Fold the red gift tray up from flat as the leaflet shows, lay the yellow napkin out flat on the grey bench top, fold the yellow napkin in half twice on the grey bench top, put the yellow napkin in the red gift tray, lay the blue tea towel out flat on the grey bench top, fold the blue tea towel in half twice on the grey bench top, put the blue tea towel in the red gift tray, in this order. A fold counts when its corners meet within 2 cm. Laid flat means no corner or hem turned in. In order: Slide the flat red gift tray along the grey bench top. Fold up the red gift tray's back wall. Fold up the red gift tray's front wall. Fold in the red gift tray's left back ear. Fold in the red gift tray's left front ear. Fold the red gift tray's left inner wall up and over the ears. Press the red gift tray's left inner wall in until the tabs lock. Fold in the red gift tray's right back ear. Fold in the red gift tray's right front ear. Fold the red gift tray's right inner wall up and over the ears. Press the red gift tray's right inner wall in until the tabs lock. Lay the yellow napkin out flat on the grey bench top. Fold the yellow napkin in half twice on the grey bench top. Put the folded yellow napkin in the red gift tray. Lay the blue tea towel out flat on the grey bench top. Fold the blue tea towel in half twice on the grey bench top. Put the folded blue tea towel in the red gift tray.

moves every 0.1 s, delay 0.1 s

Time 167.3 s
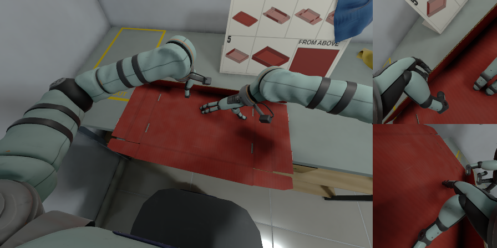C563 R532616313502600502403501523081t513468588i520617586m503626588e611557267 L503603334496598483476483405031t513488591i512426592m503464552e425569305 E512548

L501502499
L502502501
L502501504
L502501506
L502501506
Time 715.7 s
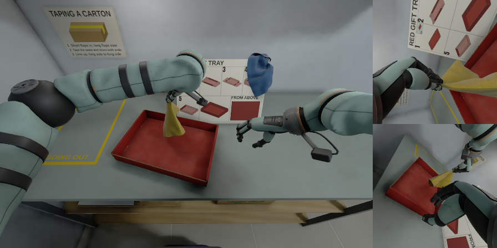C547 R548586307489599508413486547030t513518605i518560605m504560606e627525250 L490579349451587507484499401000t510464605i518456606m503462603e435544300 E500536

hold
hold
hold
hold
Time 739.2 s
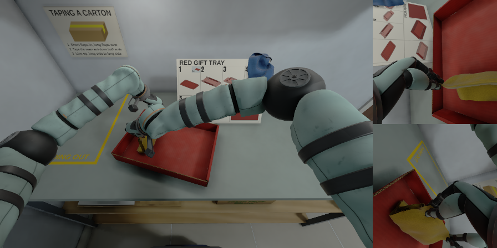C547 R461608330498593536405486529000t512529606i518540605m502542607e553540298 L470608358472596508412478457000t509461604i520457606m503461604e416571291 E500536

R517514494500500503500 L517513494
R516513494499500502500 L517513494501500501500
R514512495499500502500 L515512495501501502500
R512511496500500502500 L514511495501500502500
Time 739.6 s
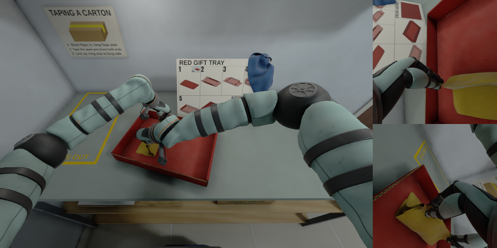C547 R468615328494593536406483529000t512529606i518540605m502542607e561548299 L477615356470595509413476457000t509461604i520457606m503461604e419574292 E500536

R512510496500499502500 L513511495501500502500
R512510495500499502500 L512510495
R512510495500500502500 L512511496500500502500
R512510496499500502500 L512512496501500502500
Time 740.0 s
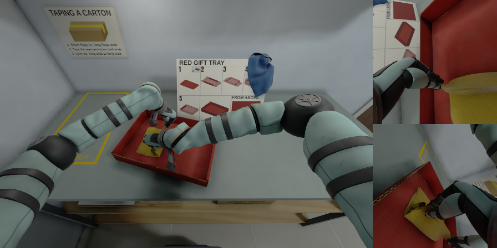C547 R472619326491593536406480528000t512529606i518540605m502542607e566552299 L482619354468594510413475457000t509461604i520457606m503461604e422576292 E500536

R512511496499500502500 L512511496501500502500
R512511496500500502500 L512511496
R512510496500500502500 L512510496501500501500
R510509496500500502500 L512509496501500502500
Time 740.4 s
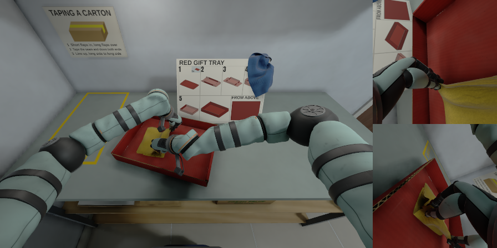C547 R478625325488593535407477528000t512529606i518540605m502542607e574560297 L488626353465593510414472457000t509461604i520457606m503461604e428579292 E500536

R506505497 L507505498
hold
R500499499
hold
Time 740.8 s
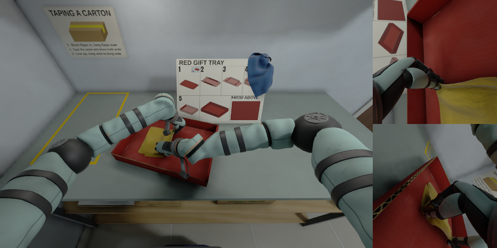C547 R480628324486593535407476528000t512529606i518540605m502542607e575563297 L490628353463592511415471457000t509461604i520458606m503460604e429580292 E500536

Lt506480492
Lt505489496i497508497m500498500
Lt504508501i499493501m500490501
Lt504518501i499486500m500486501
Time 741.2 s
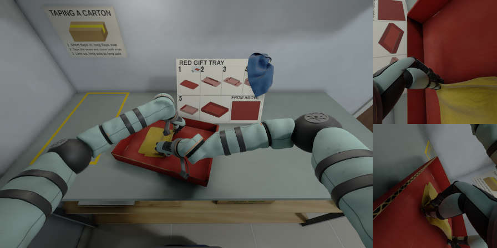C547 R480628324487593535407476528000t512529606i518540605m502542607e575562297 L490628353463592511415471457000t508461604i519457606m503459604e429580292 E500536

Lt506516500i499483500m500485501
Lt504517498i499483498m501487500
Lt501507499i499493498m500493500
Lt500503500i500499499m500498500
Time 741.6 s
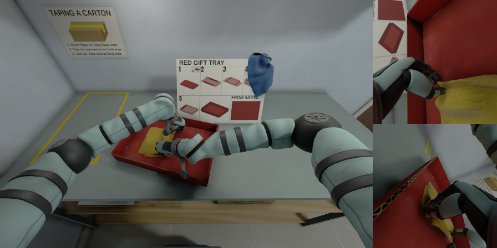C547 R480628324487593535407476528000t512529606i518540605m502542607e575562297 L490628353463592511415471457025t513479604i518440605m503442605e430580292 E500536

Li500503500
hold
hold
L500495498
L499491498
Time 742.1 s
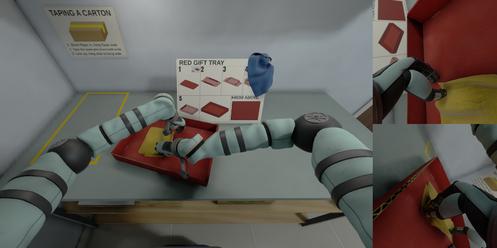C547 R480628324487593535407476528000t512529606i518540605m502542607e575562296 L490628353463592511415471457025t513480605i517442605m503442605e429579292 E500536

L497485499
L496482500
L497487500
hold
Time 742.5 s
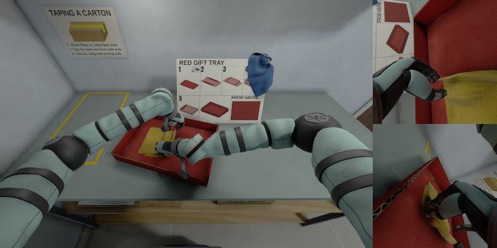C547 R480628324487593535407476528000t512529606i518540605m502542607e576562297 L489622353463592511415471457025t513480605i517442605m503442605e428577293 E500536

hold
hold
hold
hold
L495496499500498497500t500506500i500494500m500494500
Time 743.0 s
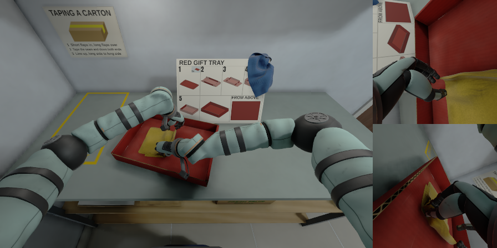C547 R480628324487593535407476528000t512529606i518540605m502542607e575562297 L489622353463592511415471457025t513480605i517442605m503442605e428577293 E500536

L488493500501495494500t500509500i500490500m500491500
L480491501501492492500
L475489502500490490500
R500499499 L473488503501489488500
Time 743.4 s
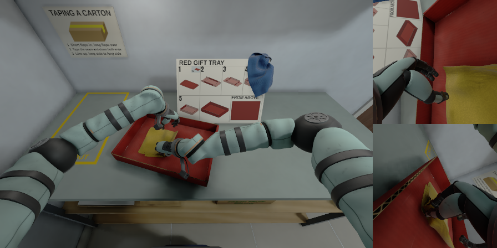C547 R480628324487593535407476528000t512529606i518540605m502542607e576562296 L481619354473596508417482447042t513488605i517433605m503433605e419577290 E500536

L473488503501489488500
L474489501501489488500
L476490498501489489500
L480493492502488491500
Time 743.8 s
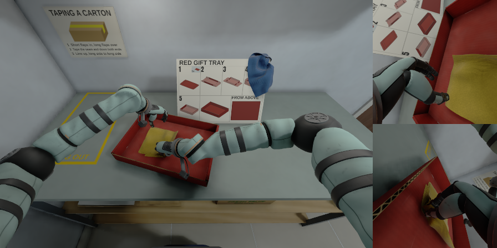C547 R480628324487593535407476528000t512529606i518540605m502542607e576563297 L472615355488599507424496435043t513489605i517432605m503433605e410579285 E500536

L485496485503487492500
L488499477504486493500
L490500473504486494500
L491501471504486494500
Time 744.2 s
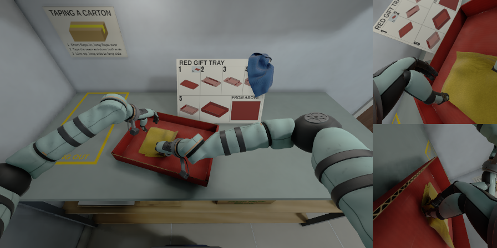C547 R480628324487593535407476528000t512529606i518540605m502542607e576563297 L465614346500599511441509419043t513489605i517432605m503433605e396583274 E500536

L492502471504486494500
L493504472504486494500
L494505474504487495500
L499508478503490496500
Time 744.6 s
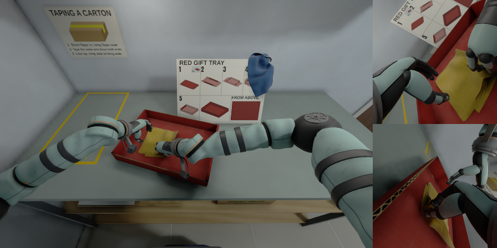C547 R480628324487593535407476528000t512529606i518540605m502542607e576563297 L462616335506598519461519410043t513489605i517432605m503433605e390589262 E500536

L505511482502493497500
L509513489
L510511495
L507506497
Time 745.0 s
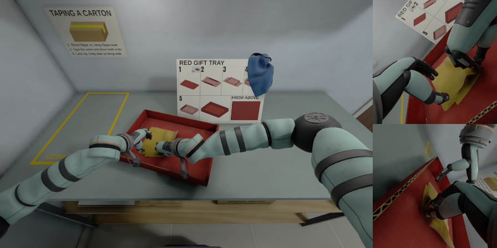C547 R480628324487593535407476528000t512529606i518540605m502542607e576563297 L464621330507598521467522408043t513489605i517432605m503433605e392595258 E500536

hold
hold
hold
L500500500
L500502500
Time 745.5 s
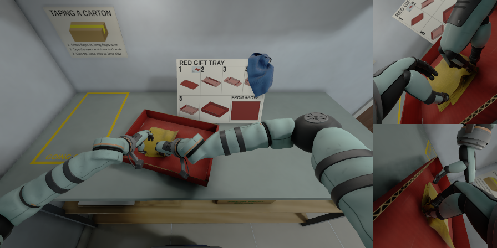C547 R480628324487593535407476528000t512529606i518540605m502542607e576563297 L465622330507598521467522408043t513489605i517432605m503433605e392596258 E500536

L501504499
L501504499
L500504500
L500504500
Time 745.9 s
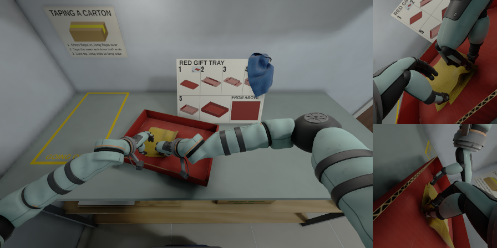C547 R480628324487593535407476528000t512529606i518540605m502542607e576563297 L465624330507598521467522408043t513489605i517432605m503433605e392596257 E500536

L501504499
L501504499
L500504499
L500503499
